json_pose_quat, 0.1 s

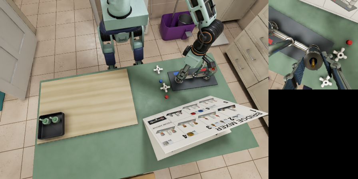R 481 277 984, 0 0 -100, 67 -74 0, 48. Base. Camera 804 -71 1639, -39 8 -92, 20 98 1
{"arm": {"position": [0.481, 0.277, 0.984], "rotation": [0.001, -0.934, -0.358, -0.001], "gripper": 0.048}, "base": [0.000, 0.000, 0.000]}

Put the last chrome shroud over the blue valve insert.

{"arm": {"position": [0.481, 0.276, 0.977], "rotation": [0.001, -0.934, -0.358, -0.002], "gripper": 0.040}}
